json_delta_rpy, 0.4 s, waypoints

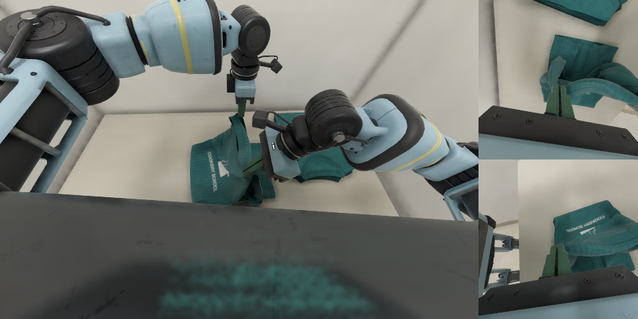R 327 -6 1024, -8 60 -80, 99 13 0, 2. L 534 25 1029, -1 6 -100, -99 -14 0, 2. Base. Camera 140 5 1375, 53 4 -85, 7 -100 0

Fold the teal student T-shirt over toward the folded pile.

{"right": {"position": {"x": 11.9, "y": 23.8, "z": 24.8}, "rotation": {"roll": 5.0, "pitch": 0.9, "yaw": 0.0}, "grip": 0.00}, "left": {"position": {"x": -0.1, "y": 17.9, "z": 18.8}, "rotation": {"roll": -3.8, "pitch": -0.3, "yaw": 0.1}, "grip": 0.00}, "base": {"forward": 0.0, "left": -0.1, "turn_left": 0.0}}
